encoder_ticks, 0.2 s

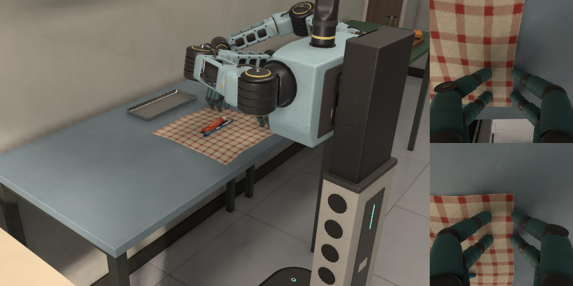R joints 102 24 -118 80 -75 69 -42, 533 -119 16, 0 0 -100, 6 -100 0, 24, tips 19 -20 131, 19 20 131, -19 20 131, -19 -19 131. L joints 90 -9 -100 93 -91 80 16, 303 -132 15, 0 0 -100, 6 -100 0, 24, tips 19 20 131, 19 -20 131, -19 -20 131, -19 20 131. Torso joints 649. Base. Camera -588 1058 715, 62 -63 -47, -72 -70 0
3206,2316,703,2958,1199,2838,1565,24,19,-20,131,19,20,131,-19,20,131,-19,-19,131,3068,1947,908,3108,1015,2959,2225,24,19,20,131,19,-20,131,-19,-20,131,-19,20,131,649,0,0,2048

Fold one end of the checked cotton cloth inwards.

3205,2312,703,2957,1199,2838,1567,16,19,-15,131,19,15,131,-19,15,131,-19,-14,131,3067,1954,906,3116,1011,2955,2227,16,19,15,131,19,-15,131,-19,-15,131,-19,15,131,649,0,0,2048
